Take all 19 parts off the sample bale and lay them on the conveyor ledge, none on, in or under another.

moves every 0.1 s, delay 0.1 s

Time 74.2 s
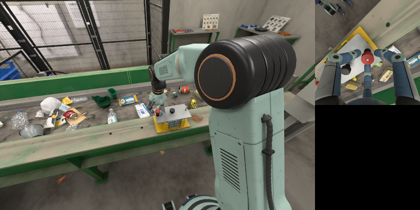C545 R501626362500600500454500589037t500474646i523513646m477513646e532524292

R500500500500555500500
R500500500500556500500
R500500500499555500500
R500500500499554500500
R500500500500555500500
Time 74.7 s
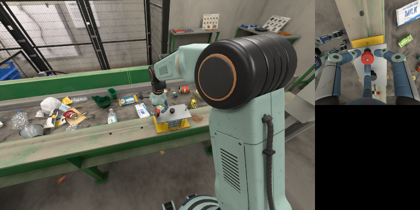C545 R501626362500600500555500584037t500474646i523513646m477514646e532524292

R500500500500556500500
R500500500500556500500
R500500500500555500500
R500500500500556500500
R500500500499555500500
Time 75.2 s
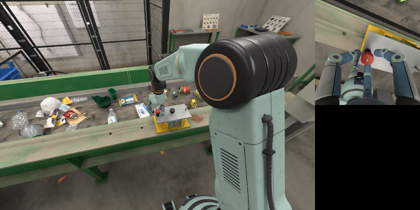C545 R501626362500600500600500494037t500474646i523513646m477514646e532524292

R500500500499555500500
R500500500500551499500
R500500500500531499500
R500500500500511500500
R500500500
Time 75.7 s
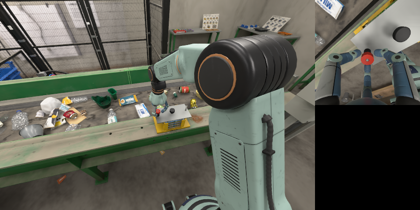C545 R501626362500600500558500418037t500474646i523513646m477514646e532524292

hold
Rt500504500i496498500m503498500
R500500500500499500500
R500500500500497500500t500504500m503498500
R500500500500494500500t500503500i497498500m503498500
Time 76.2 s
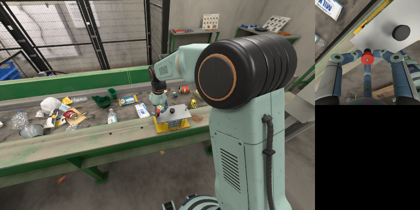C545 R501626362500600500557500418031t500477646i520512646m479512646e532524292

R500500500500488500500t500503499i496498499m504498499
R500500500500471500500t500506497i491495496m509495496
R500500500500454500500t500510495i487492493m513493493
R500500500500446500500t500511495i486491492m515492492
R500499499500444500500t500513495i485490492m516492492
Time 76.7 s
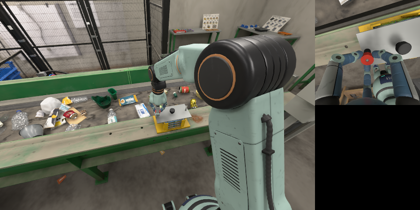C545 R501627362500600500591500459025t500479645i518510645m481510645e532524292

R500499499501445500500t500514494i483490491m518491491
R500499500501445501500t500515493i482490490m519490490
R500499500500446500500
R500499500500446500500
R500499500500445500500
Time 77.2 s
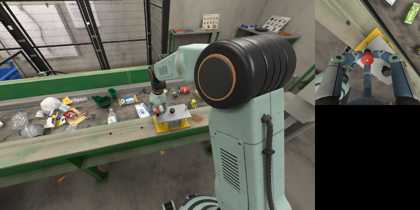C545 R501627362500600500582500558025t500480645i517510645m482510645e532524292

R501499500500446500500
R501499500500445500500
R501499500500445500500
R501499500501445500500
R501499500501445501500
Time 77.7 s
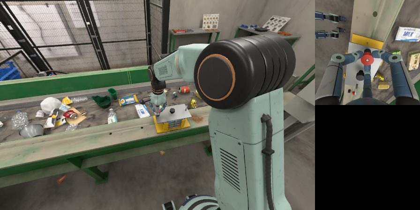C545 R501626362500600500493500600025t500480645i518510645m482510645e532524292

R501499500500445501500
R501499501500445500500
R500499501501445500500
R500499501501445500500
R500499501500444500500
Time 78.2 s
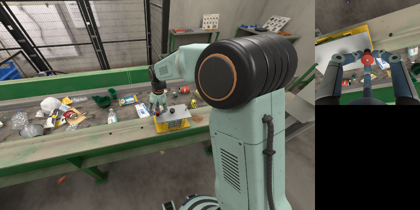C545 R501626362500600500410500544025t500480645i518510645m482510645e532524292

R500499501500446500500
R500499501501445500500
R500499501501445500500
R500499501500444500500
R499499501500445500500
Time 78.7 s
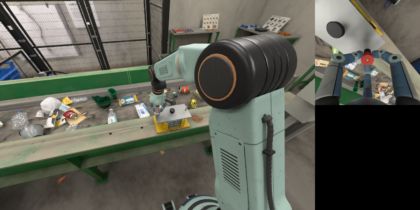C545 R501626362500600500417500445025t500480645i518510645m482510645e532524292

R499499500501446501500
R499499500501445501500i481490490m518489490
R499499500500446500500
R499499500500450500500
R499499500500467500500
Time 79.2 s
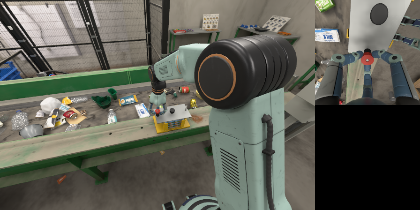C545 R501626362500600500504500400025t500480645i518510645m482510645e532524292

hold
R499499500500498500500
hold
hold
R500499500500503500500t500511495i486492492m514491492
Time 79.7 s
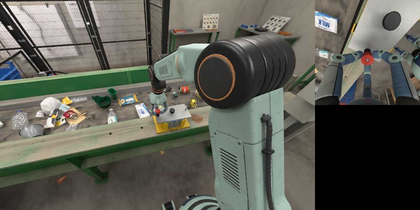C545 R501626362500600500524500403025t500480645i517510645m482510645e532524292

R500499500500508500500t500504499i495497498m505497498
R500499500500527500500t500499500i501501500m499500500
R500500500500546500500t500497500i502502500m497501500
R500500500500555500500t500497500i502502500
R500500500500557500500t500498500
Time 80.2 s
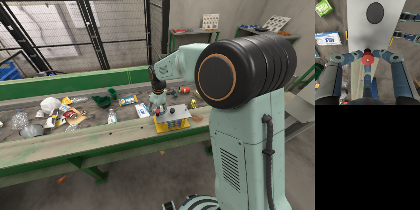C545 R501626362500600500474500403030t500478646i520511646m480512646e532524292

R500500500500556500500
R500500500499557500500t500498500i502501500m499501500
R500500499499555500500
R500500500499556500500t500498501m499501501
R500500500500556500500m499501501
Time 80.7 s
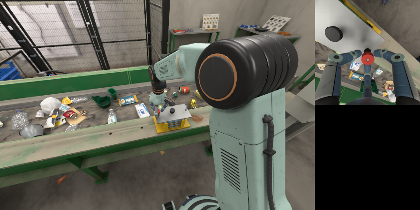C545 R501626362500600500403500477035t500475646i522513646m478513646e532524291

R500500500500555500500t500499501m499501501
R500500500499556500500t500499500
R500500500499557500500i501500501
R500500500500556500500
R500500500500552500500
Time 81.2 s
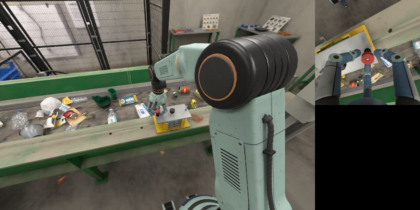C545 R501626362500600500433500575038t500473647i523513647m477514647e532524292

R500500500499531500500
R500500500499511500500
R500500500500502500500
hold
Rt500505500i495497500m505497500
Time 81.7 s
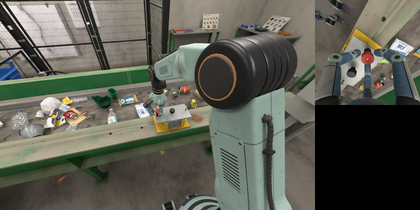C545 R501626362500600500467500594038t500473647i524513647m477514647e532524292

R500500500500499500500
R500500500500497500500t500505500i495498500
R500500500500494500500t500503499i495498498m504497498
R500500500500487500500t500508496i488494494m511493494
R500500500500470500500t500512494i483490491m517491491
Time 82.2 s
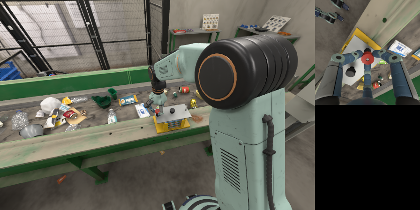C545 R501626362500600500460500592027t500478646i519511647m481510647e532524292

R500500500501454500500t500511495i485490492
R500499500501447500500t500513494i482488489m520491489
R500499500500445500500t500515493i480487488m521490488
R500499500500444500500
R500499500500445500500
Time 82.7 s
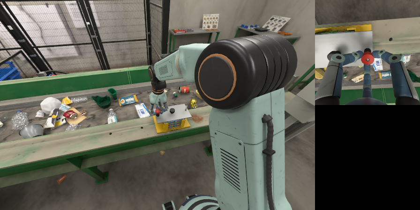C545 R501626362500600500403500526025t500480645i518511646m482509646e532524292

R501499500500445500500i480486488m521491489
R501499500501445500500
R501498499501445500500
R501498499500445500500
R501497500500444500500
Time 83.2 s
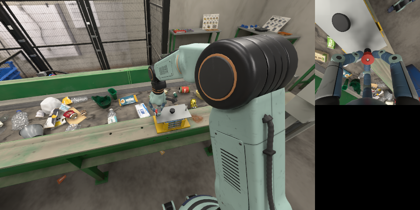C545 R501626362500600500429500429025t500480645i517511646m482509646e532524291

R501497500501445500500i481486488m522492488
R501497500501445500500
R501497500500449500500t500513494
R501498500500468500500
R501499500500489500500
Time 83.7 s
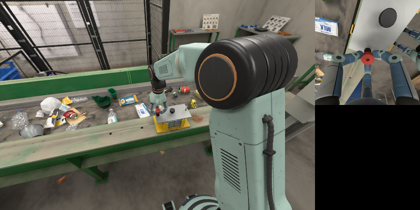C545 R501625362500600500519500402024t500480645i518510646m483510646e532524292

hold
hold
R501491500
R500483500500502500500
R495481499500507500500
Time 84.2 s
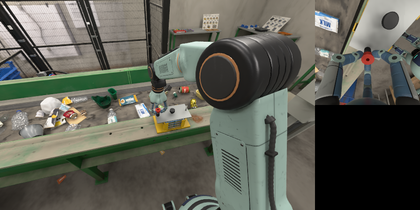C545 R501623362500600500524500403024t500480645i518510646m483510645e532524291

R491483498500511500500
R493491498500508500500t500514493i478489488m518491490
R497497499
hold
hold
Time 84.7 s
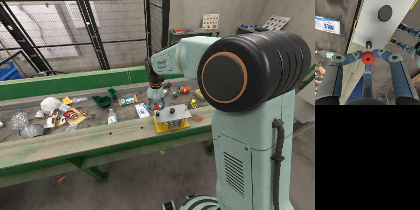C545 R498617361500600500512500401024t500480645i520509646m485511645e532522289

R489501502500512500500
R477501503499525500500
R473501503499532500500
R476501503500536500500
R479501502500536500500i477489487m517490490
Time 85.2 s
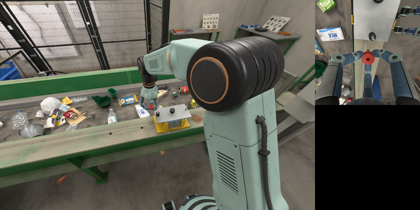C545 R489618363500600500475500403024t500480645i520509646m484511645e528525291

R479501502500537500500
R479503503500537500500
R480506503500537501500
R481511502500537501500
R482517502500536500500
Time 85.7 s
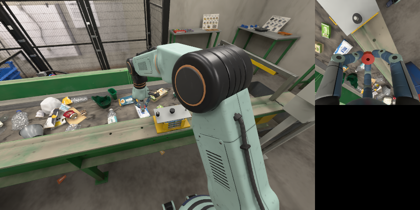C545 R479619364500600500423500437024t500480645i519510646m484510645e523529295

R486529501500528500500
R492541501500519500500
R497551501500510500500
R500556500
R501548500i476489486m517490491
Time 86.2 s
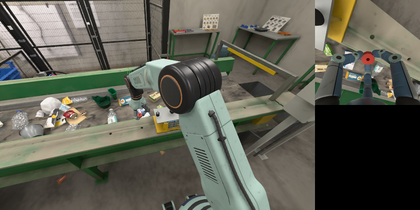C545 R473641365500600500403500478024t500480645i519510646m484510645e516537301

R500537500
R500525499
R500515500
R501506500i478488487m520491490
hold
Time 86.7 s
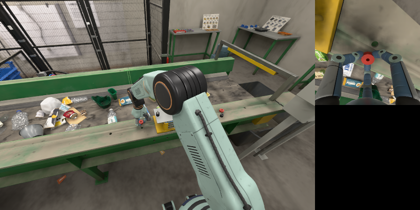C545 R473656365500600500403500477024t500480645i518511646m483510646e513544306

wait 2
Rt500507497i489494495m510495496
Rt500500501i499500500m501500500
Rt500498500i502501500m498501500
Rt500496500i503502500m496502500
Rt500493500i505503500m493504500
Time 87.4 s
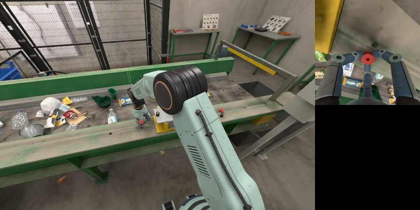C545 R473656365500600500403500477028t500479646i520511646m482511646e513544306

R499501500500501500500t500491500i506504500m492505500
Rt500492500i507504500m492505500
Rt500493501m494504501
Ri503502501
Rt500505499i493496498m507496498
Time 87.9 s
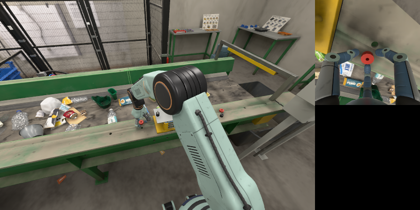C545 R473656365500600500402500478046t500468646i527515646m473516646e513544306

R500495500t500512497i484491495m515491495
R500485500t500518494i478487490m522487490
R500469501t500497502i505503503m495503503
R500454501t500493503i511506504m490506504
R500443500t500492503i512507504m489507504
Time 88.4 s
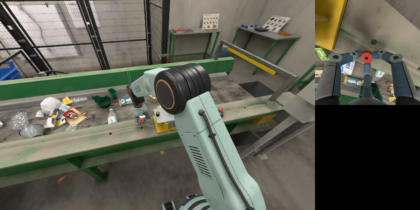C545 R473649365500600500402500478028t500476645i518510644m482510644e514541304

R501440499t500497501i505503501m496503501
R508446500i501500500
R521458499t500501499i498499499m501499499
R536472497
R550488495
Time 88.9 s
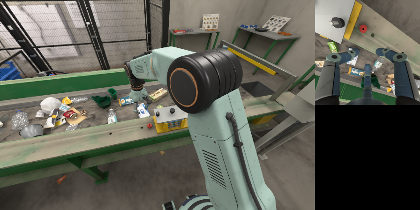C545 R476622365500600501402500478046t500469647i527516647m473516647e522530295

R551498495
R543503496
R528506497
R513506499
R504505500
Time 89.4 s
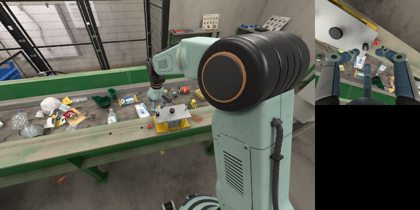C545 R500619362499600500402499478044t500470646i526515646m474515646e532523289

hold
hold
hold
hold
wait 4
R500514501
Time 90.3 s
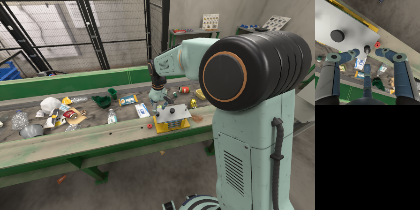C545 R501620362500600500402500478044t500470646i526515646m474515646e533523289

R500528503
R500528502
R500520501
R500511499
hold
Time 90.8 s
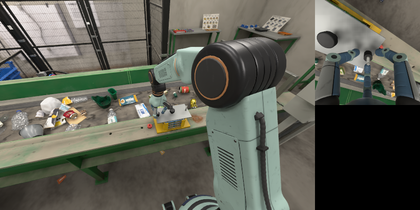C545 R501631363500600500402500478044t500470646i526515646m474515646e531526294

hold
hold
Rt500505500i496497500m504498500
Rt500511500i490494500m510495500
Rt500511500m510495500
Rm507496500
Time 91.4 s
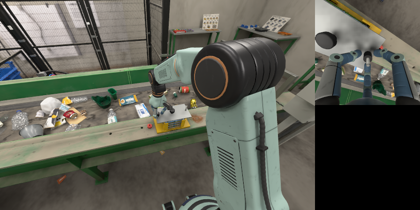C545 R501631362500600500402500478030t500478646i520511647m480512646e531526294

Rt500504499i494497498m506497498
Rt500503500i496498500m503498500
Rt500504499i495497498m505497498
Rt500508496i490494495m509494495
R500499501t500511494i486492491m513492492
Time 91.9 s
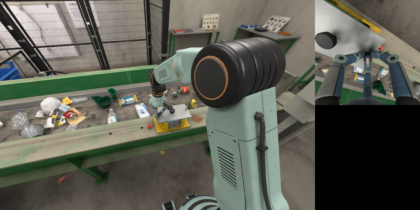C545 R501631362500600500402500478018t500483646i515509646m486508646e531526294

R500492501i487492492
R500484500m512494494
R500476500t500511495i485491492m514493493
R499472500t500513494i483490490m516492491
R494476499t500509496i487492493m512495494
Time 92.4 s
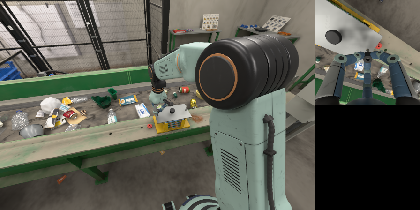C545 R501623362500600500402500478015t500484645i514508645m487507645e532524291

R490483498
R492491498
R497497499
hold
hold
R487501491
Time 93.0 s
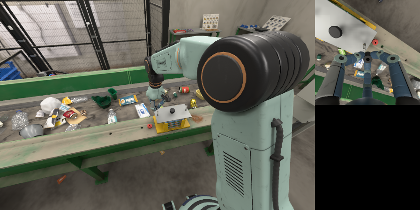C545 R498617362500600500402500478016t500484645i514508646m487507645e532523289

R473502482
R461505474
R456510470
R466525476
R479540486t500511494i485490491m514494492
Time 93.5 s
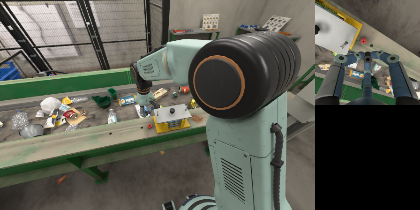C545 R482619352500600500402500478016t500484645i514508646m487507645e527522286

R490554494t500513494i483489490m516493491
R497560498t500514493i481488488m518492489
R500556499
R501545500
R501530500
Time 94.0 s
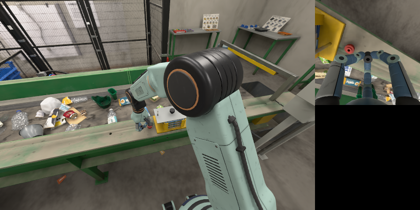C545 R477644348500600500402500478015t500485645i514508645m488507645e518531294

R501517500
R500507499t500511494i484490490m514494492
Rt500509496i487491492m511496494
R500501500i486491492m513495494
Rt500511494i484490490m515494492
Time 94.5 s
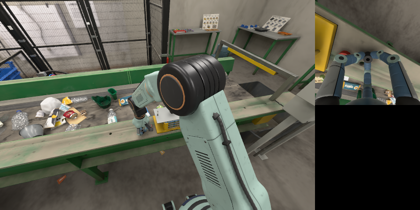C545 R477656348500600500402500478015t500484645i515508645m487508645e516534298

Rt500509496i487492493m512495494
Rt500503499i495497498m504498498
Rt500499500i501500500m499500500
Rt500497500i503501500m497502500
Rt500495500i504502500m496503500
Rt500483500i514508500m485509501
Rt500485501i512508501
Rm490505501
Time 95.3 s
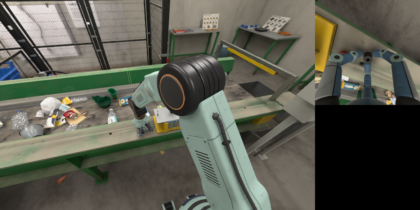C545 R477656348500600500402500478039t500472646i524513646m478514646e516534298

hold
hold
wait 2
R500498500
R500489500
R500478500
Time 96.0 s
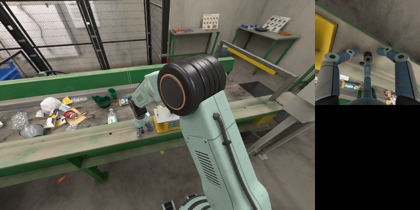C545 R477655348500600500402500478051t500466647i529517647m471517646e516534298

R500464500
R500452500
R500443500
R502442501499503500500
R510450505499510500500
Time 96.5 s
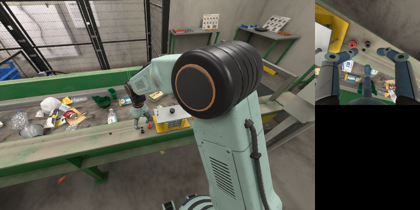C545 R477631348499600501402500479051t500466647i529517647m471517646e522526289

R521462510500518499500
R535477516500527499500
R546492520499533500500
R551499523499536500500
R551501523500536499500
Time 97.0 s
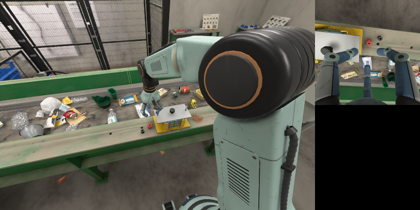C545 R494617355499600500403499524051t500466647i529517647m471517646e531521285

R553501523500535499500
R552500523500531499500
R543502519500522499500
R533505514500513500500
R518506508
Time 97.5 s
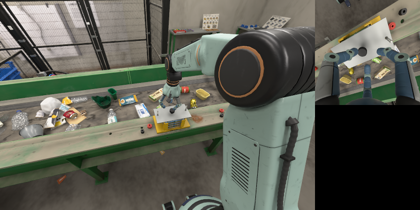C545 R520618366499600500430500571051t500466647i529517647m471516646e539521289

R506506503
hold
R500501500
hold
hold
R500513500500500499500
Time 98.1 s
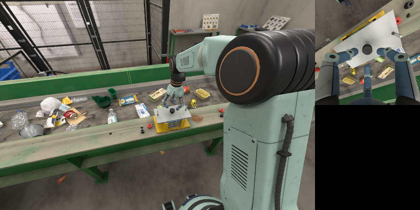C545 R523620368499600500431500573051t500466647i529517647m471517646e540522291

R500525499
R500525499
R500516500
R501509499
hold
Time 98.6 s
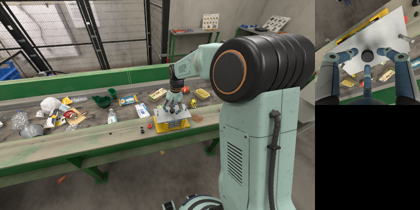C545 R524629368500600500431500573051t500466647i529517647m471517646e539524294

R500500500
hold
Rt500506500i495497500m504498500
Rt500512500i490494500m510495500
Rt500512500i490494500m510495500
Rt500505500i491494500m509495500
